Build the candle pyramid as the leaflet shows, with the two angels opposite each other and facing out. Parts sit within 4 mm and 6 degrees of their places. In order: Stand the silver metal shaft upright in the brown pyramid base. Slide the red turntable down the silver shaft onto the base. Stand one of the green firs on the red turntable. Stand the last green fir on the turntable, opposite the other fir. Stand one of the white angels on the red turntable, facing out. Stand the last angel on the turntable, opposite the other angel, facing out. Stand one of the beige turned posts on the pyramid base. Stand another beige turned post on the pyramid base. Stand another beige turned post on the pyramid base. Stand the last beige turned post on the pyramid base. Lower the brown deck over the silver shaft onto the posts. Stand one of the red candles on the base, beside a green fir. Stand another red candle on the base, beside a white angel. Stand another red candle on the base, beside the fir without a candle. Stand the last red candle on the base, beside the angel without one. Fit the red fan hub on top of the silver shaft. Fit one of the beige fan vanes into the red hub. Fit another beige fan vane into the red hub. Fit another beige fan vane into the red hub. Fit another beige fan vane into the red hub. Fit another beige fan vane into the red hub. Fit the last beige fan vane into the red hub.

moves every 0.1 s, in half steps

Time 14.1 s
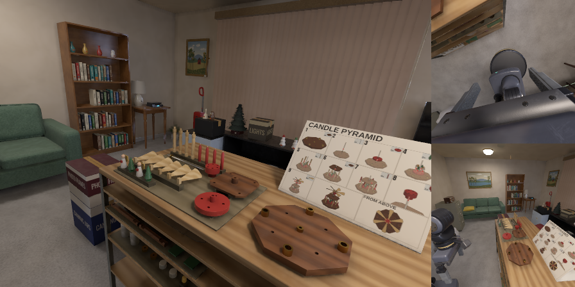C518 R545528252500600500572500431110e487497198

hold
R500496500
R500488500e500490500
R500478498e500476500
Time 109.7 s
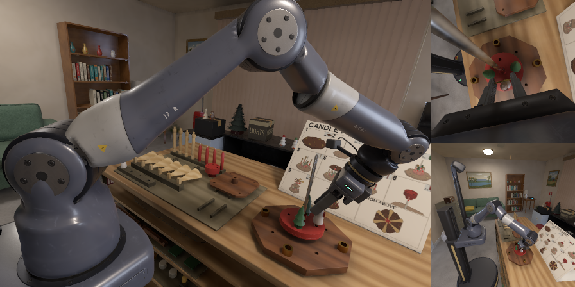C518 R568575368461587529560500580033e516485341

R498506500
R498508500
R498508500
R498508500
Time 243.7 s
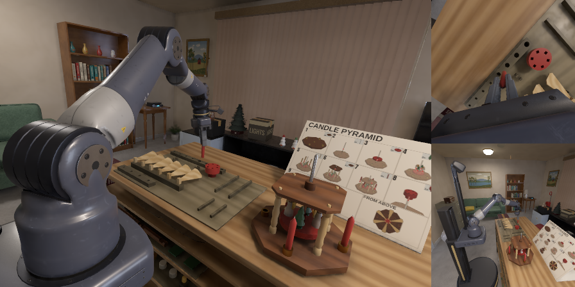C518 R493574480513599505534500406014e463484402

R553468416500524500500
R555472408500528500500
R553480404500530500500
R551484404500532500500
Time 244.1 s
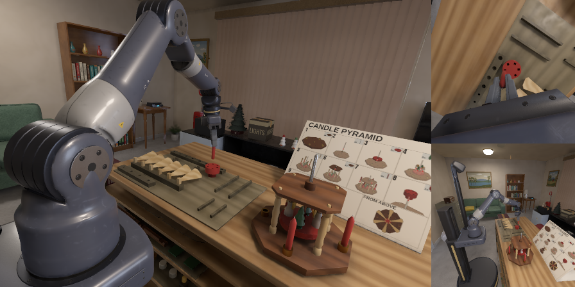C518 R505568461514599503515501401013e467472390

R549490404498532500500
R547496403498530500500
R547500403500530500500
R546502399500532500500
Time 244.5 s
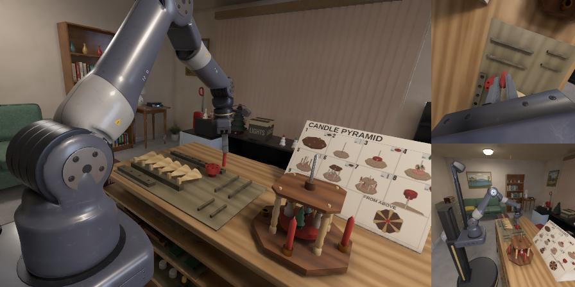C518 R515567440514599500491501400013e471465379

R546504399498532500500
R545504401498532500500
R545502403500532500500
R545498403500530500500
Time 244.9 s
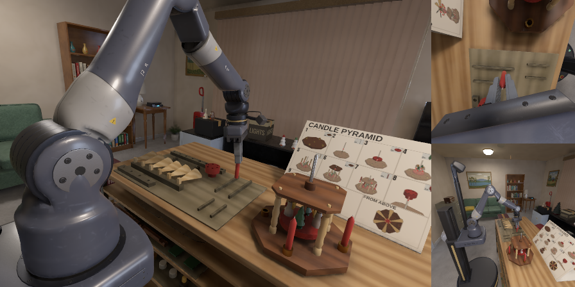C518 R525568419513599496467501406013e474460369

R547496403498530500500
R549494404498532500500
R546498409500528500500
R543504417500522498500
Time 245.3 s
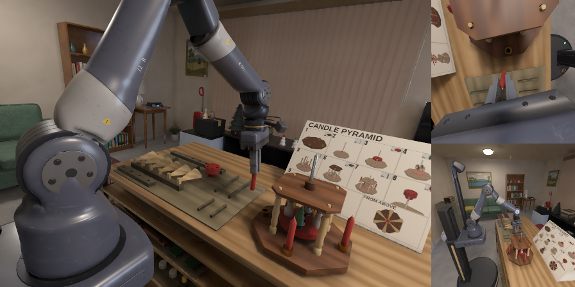C518 R536568398511599493446500416013e478458360

R537510432498516498500
R529516451498508500500
R518520470
R510520485500502500500
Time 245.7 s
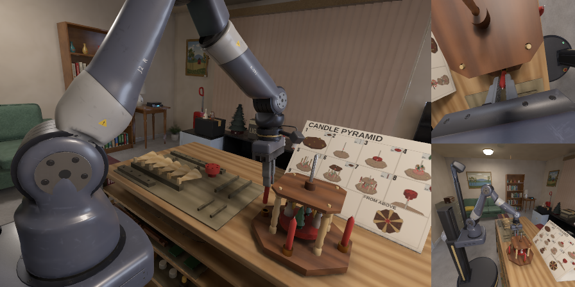C518 R542571387511599492440500420013e482459357

R505518493
R501514496
R498508498
hold
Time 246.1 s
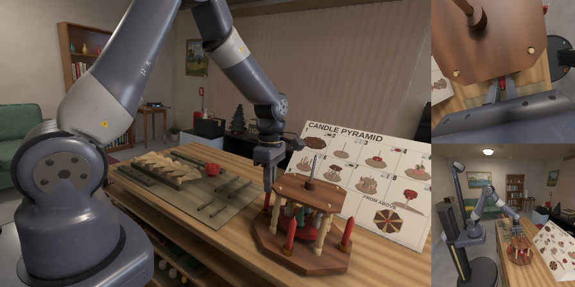C518 R543575386511599492440500420013e484460357

R500500500
hold
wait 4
R498500500
hold
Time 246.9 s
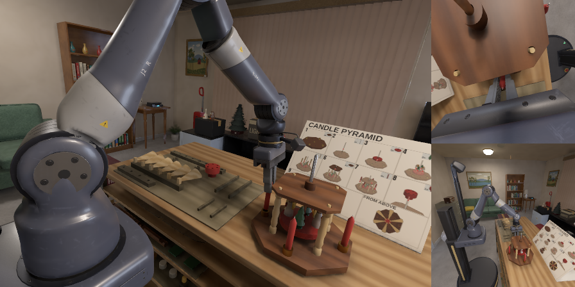C518 R543575386511599492440500420013e484460357

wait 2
R498500500
R498502500
R500506500
R500510498
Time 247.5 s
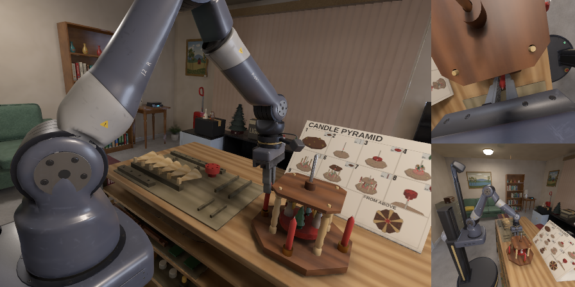C518 R543575387511599492440500420013e484460358

R500510498
R498508498
R498508500
R498508500
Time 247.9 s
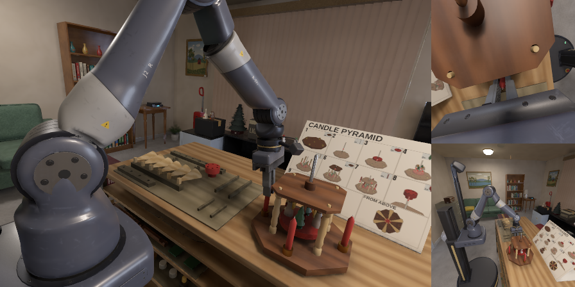C518 R543578387511599492440500420013e485461358

R498508500
R498508500500500500500
R498508498
R498508498
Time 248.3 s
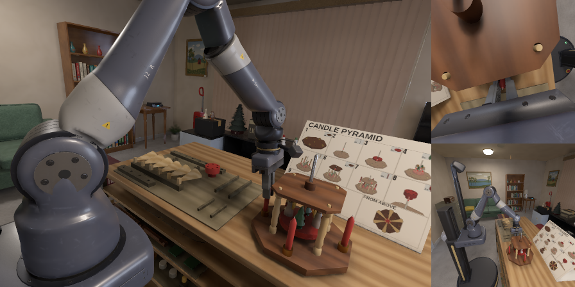C518 R543580387512599491440500420013e486462359

R498506500
hold
hold
R500500498
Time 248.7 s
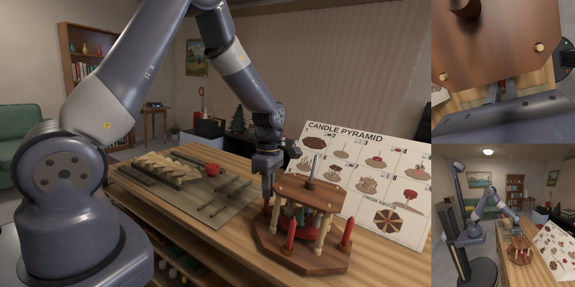C518 R543580387512599491440500420013e487462359

hold
hold
hold
R498500500500500500540
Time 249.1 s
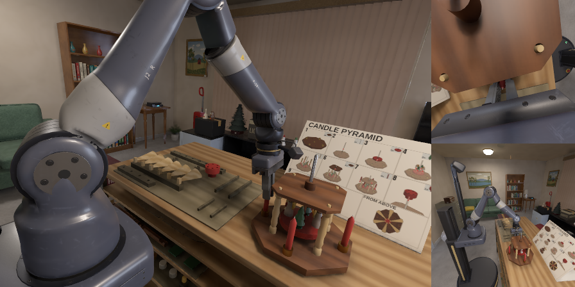C518 R543580387511599492440500420013e487462359

R498500500500500500540
R500498500500500500540
R500498498500500498540
R500498498500500498540
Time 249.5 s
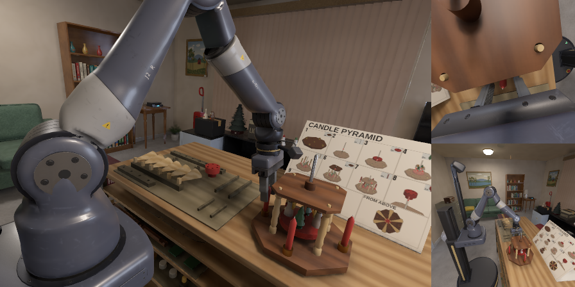C518 R543580387512599492440500420047e486462359

R498498500500500500537
hold
hold
R500500498
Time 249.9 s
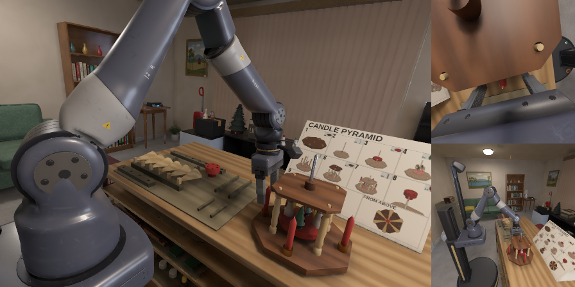C518 R543580387512599491440500420079e486462359

hold
R500496498
R498488498
R498478498
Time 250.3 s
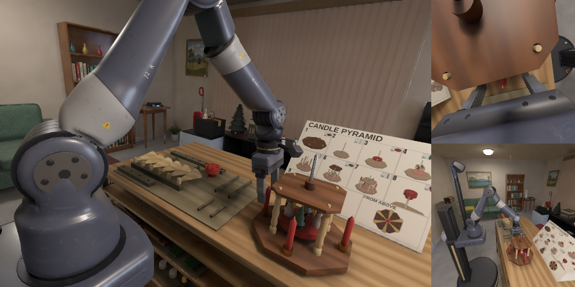C518 R543579387512599491440500420079e486462359

R498468500
R498458500
R498450502
R492452513
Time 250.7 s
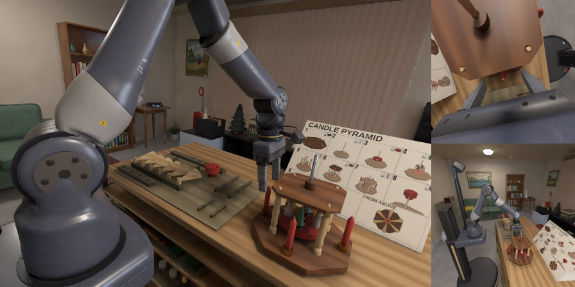C518 R542569387512599492440500420079e482458356

R477466537500500502500
R464484560502498502500
R455502579503496504500
R450514588503496504500
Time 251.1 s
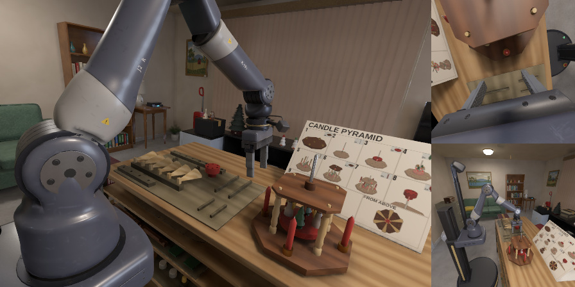C518 R534567402510599493441500419079e478458360

R447516592503496504500
R445516594505496505500
R445518594505496507500
R447518592503496506500
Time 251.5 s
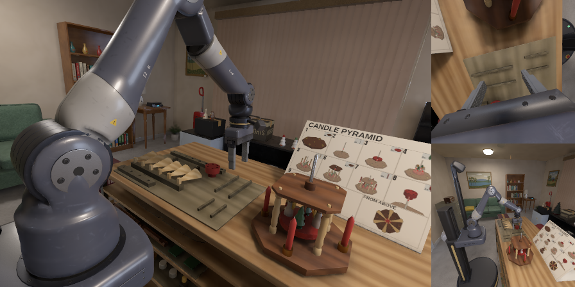C518 R523571422506600496444500417079e476462371

R448518590505496505500
R448516590505496505500
R447516592505496507500
R448518590
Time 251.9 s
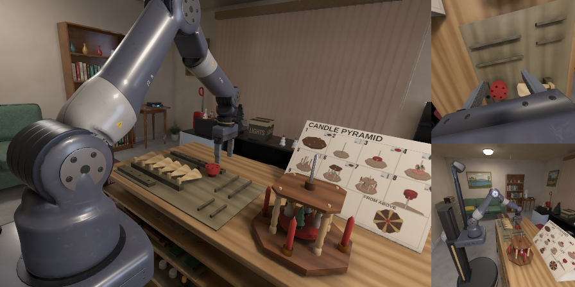C518 R513574440503600498446500416079e474468382

R453520581503498504500
R461522567503498504500
R472524547504498503500
R482526528
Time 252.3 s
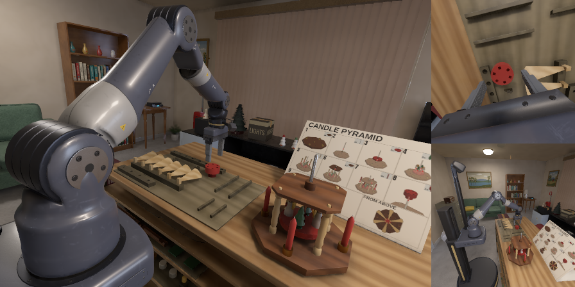C518 R503580456500600500447500415079e472476392

R492522513
R497518504
R498514500
R498510498
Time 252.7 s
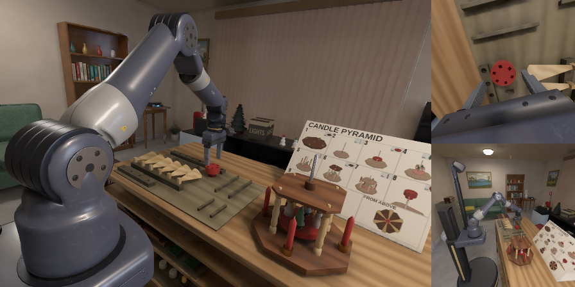C518 R503585458500600500447500415079e472479394

hold
hold
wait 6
R503498496
hold
